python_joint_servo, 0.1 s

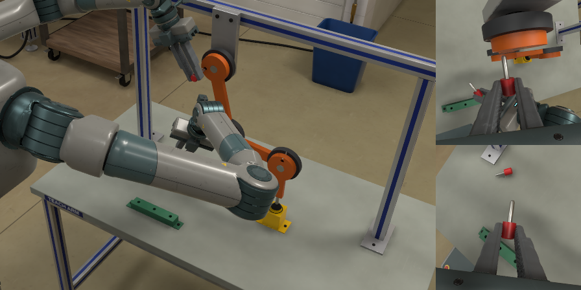R joints 53 64 -67 118 -100 58 24, 538 -253 213, 19 47 -86, 44 -83 -35, 20. L joints 92 -5 -75 79 -97 79 85, 603 -259 459, 14 -41 -90, 0 -91 42, 21. Torso joints 831. Camera -594 -971 1299, 70 37 -61, 49 -87 4
right.servo_j([0.916, 1.119, -1.169, 2.058, -1.740, 1.019, 0.421])
right.gripper.move(0.020)
left.servo_j([1.604, -0.086, -1.308, 1.374, -1.690, 1.386, 1.487])
left.gripper.move(0.021)
torso.move(0.831)

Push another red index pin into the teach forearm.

right.servo_j([0.920, 1.178, -1.130, 2.070, -1.747, 1.008, 0.600])
right.gripper.move(0.000)
left.gripper.move(0.000)
